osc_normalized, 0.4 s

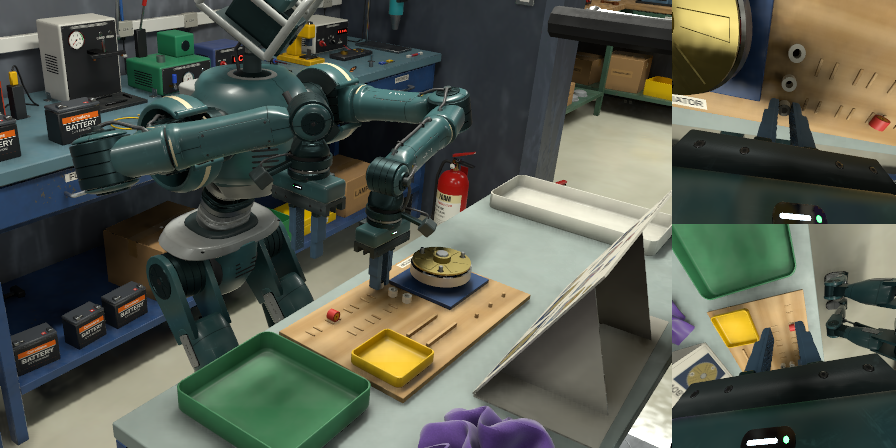R 425 -263 1069, 0 0 -100, -100 0 0, 30. L 416 -46 914, 0 0 -100, 0 -100 0, 16. Base. Camera 1088 -1006 1575, -57 70 -42, 76 65 4

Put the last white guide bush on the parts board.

[0.000, 0.000, 0.000, 0.000, 0.000, 0.000, 0.46, -0.002, -0.004, -0.024, 0.000, 0.000, 0.000, 1.00, 0.000, 0.000, 0.000]
